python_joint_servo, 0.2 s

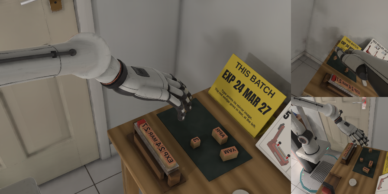R joints -17 -19 130 -28 40 18, 499 114 874, 0 0 -100, 100 0 0, 43, tips 93 135 113, 34 197 144, 5 201 161, -25 179 160, -56 137 146. Torso joints 306. Base. Camera 228 -416 1528, 33 63 -71, 88 -47 0
arm.servo_j([-0.291, -0.332, 2.264, -0.488, 0.705, 0.312])
arm.gripper.move(0.043)
arm.move_thumb(0.093, 0.135, 0.113)
arm.move_index(0.034, 0.197, 0.144)
arm.move_middle(0.005, 0.201, 0.161)
arm.move_ring(-0.025, 0.179, 0.160)
arm.move_little(-0.056, 0.137, 0.146)
torso.move(0.306)
base.move(0.000, 0.000, 0.000)

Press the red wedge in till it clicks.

arm.servo_j([-0.292, -0.333, 2.264, -0.492, 0.708, 0.314])
arm.gripper.move(0.038)
arm.move_thumb(0.085, 0.143, 0.107)
arm.move_index(0.035, 0.192, 0.150)
arm.move_middle(0.006, 0.208, 0.154)
arm.move_ring(-0.024, 0.193, 0.150)
arm.move_little(-0.059, 0.163, 0.131)
